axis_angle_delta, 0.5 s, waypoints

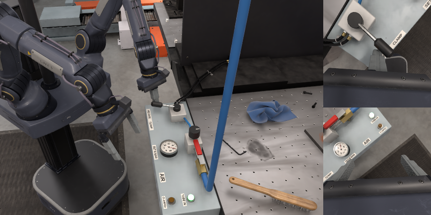R 609 -165 1083, 43 8 -90, 19 -98 0, 110. L 479 147 967, 25 -5 -97, -21 -98 0, 0. Camera 1048 -584 1746, -45 61 -66, 80 59 0

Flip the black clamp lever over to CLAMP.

right position: 0.0 0.0 0.0; rotation: 0.83 0.08 0.55 0.1
left position: 4.0 -3.3 0.1; rotation: -0.86 -0.52 0.04 0.3; gripper: 0.0
